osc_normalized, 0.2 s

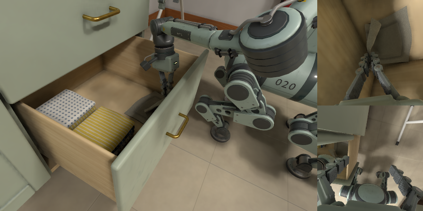R 551 73 345, 0 0 -100, 0 -100 0, 116. L 414 294 105, -24 6 -97, 94 -23 -25, 5. Camera 236 795 545, 28 -67 -68, -88 -47 10

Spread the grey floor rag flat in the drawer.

[0.000, 0.000, 0.000, 0.000, 0.000, 0.000, -1.00, 0.075, -0.024, -0.051, 0.014, 0.046, -0.005, 0.93]
